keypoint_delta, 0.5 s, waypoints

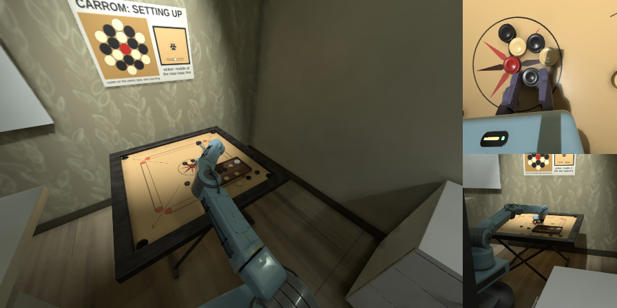R -207 603 807, -63 72 30, 43 0 90, 30. Base. Camera 1127, 0 56 83, 100 0 0

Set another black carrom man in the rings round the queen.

R500507500494500486507500513 B500500500
